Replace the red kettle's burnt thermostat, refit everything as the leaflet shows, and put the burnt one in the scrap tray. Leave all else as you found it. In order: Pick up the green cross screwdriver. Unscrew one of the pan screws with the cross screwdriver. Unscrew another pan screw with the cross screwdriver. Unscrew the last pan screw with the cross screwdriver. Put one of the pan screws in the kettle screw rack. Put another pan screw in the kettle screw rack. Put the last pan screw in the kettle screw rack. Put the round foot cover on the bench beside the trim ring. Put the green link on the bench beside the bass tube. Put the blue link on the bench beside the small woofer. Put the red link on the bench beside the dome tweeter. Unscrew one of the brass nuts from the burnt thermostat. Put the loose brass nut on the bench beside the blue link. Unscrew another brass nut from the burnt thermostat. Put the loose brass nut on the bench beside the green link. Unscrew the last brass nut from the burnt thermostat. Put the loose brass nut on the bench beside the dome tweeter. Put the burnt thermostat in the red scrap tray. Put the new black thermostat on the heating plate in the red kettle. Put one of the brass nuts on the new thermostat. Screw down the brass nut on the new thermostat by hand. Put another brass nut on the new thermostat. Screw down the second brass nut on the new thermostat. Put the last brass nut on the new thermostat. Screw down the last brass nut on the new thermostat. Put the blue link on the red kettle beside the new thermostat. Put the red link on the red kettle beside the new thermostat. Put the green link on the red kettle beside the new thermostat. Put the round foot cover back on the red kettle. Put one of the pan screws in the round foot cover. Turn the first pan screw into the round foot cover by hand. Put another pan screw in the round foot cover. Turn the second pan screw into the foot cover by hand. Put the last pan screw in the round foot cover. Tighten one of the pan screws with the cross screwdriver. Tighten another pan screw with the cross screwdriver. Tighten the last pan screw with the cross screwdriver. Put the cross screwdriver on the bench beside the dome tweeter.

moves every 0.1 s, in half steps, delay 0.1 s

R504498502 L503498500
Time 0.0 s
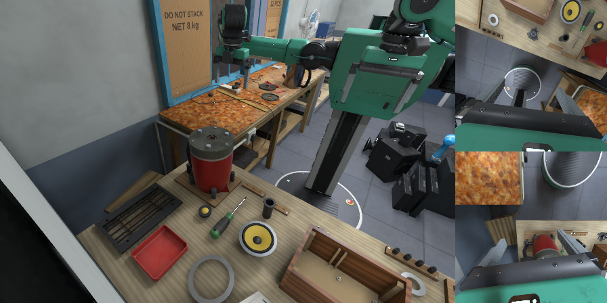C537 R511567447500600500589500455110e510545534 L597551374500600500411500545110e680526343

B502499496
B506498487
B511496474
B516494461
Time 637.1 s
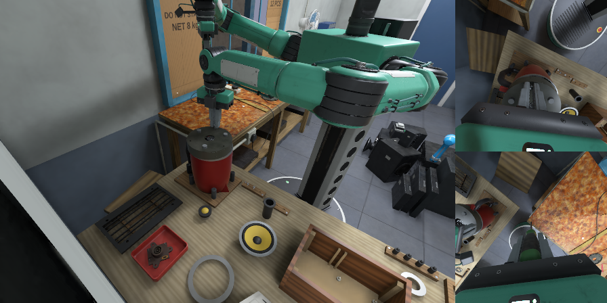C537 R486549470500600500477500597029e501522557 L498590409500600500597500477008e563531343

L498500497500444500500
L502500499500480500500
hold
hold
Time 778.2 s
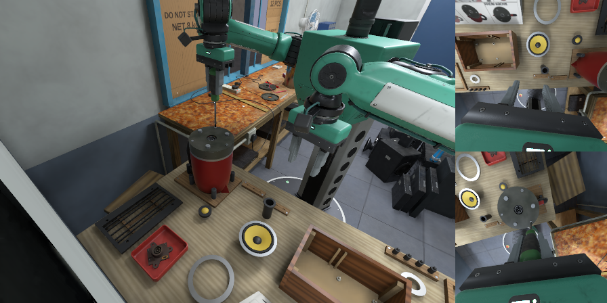C537 R497559409499600499438500578029e489522500 L552576341500600500437500577050e633540300

R499506506500578497500
R498506504500578497500e502490503
R501504504502576499500
R502504506500578500500
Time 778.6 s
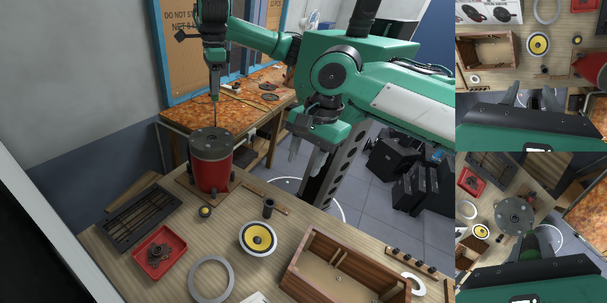C537 R497559409500600500491500600029e490520501 L552576341500600500437500577050e633540300

R502506506500578500500
R502506506499578498500e502490506
R502504506500576500500
R502504506502576499500
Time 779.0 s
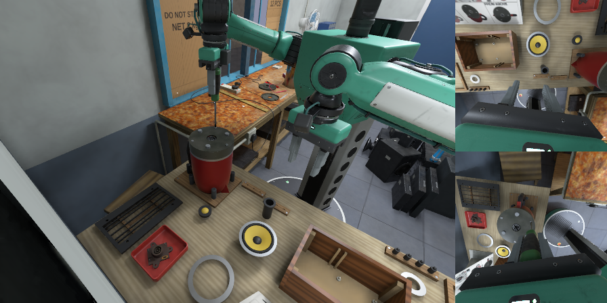C537 R497559410500600499547501588029e491517502 L552575341500600500437500577050e633540300

R501504504502578499500e504488502
R502504503502578499500
R505504503500578500500
R505504503500576500500e506484501
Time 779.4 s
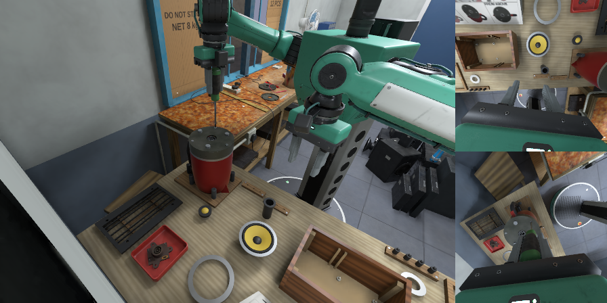C537 R498559410500600500588501547029e491514503 L552576341500600500437500577050e633540300

R504504502500576500500
R504504502500578500500
R504504502500578500500e506486498
R504504502499578498500
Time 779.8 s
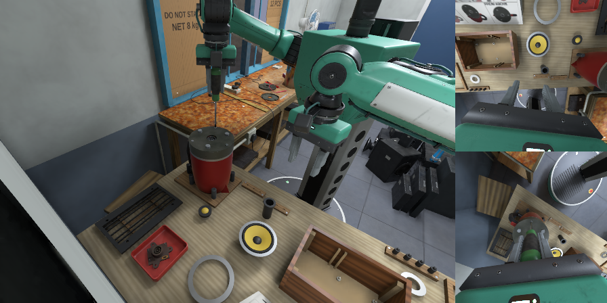C537 R498559410499600500600501492029e493510503 L552576341500600500437500577050e633540300

R503504500499578498500
R503504500499576498500e507482497
R500498503500470500500
hold
